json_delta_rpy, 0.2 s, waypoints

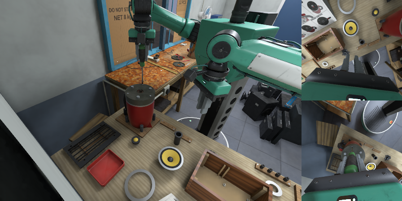R 569 -65 366, 0 0 -100, -86 51 0, 29. L 501 283 298, 0 0 -100, -22 -98 0, 15. Base. Camera 837 516 602, -39 -69 -61, -88 46 4

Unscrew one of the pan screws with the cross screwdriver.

{"right": {"position": {"x": 2.5, "y": 0.6, "z": -3.8}, "rotation": {"roll": -0.5, "pitch": 0.0, "yaw": 26.5}, "grip": 0.00}, "left": {"position": {"x": 0.3, "y": 0.1, "z": -0.3}}, "base": {"forward": 0.0, "left": -0.1, "turn_left": 0.0}}
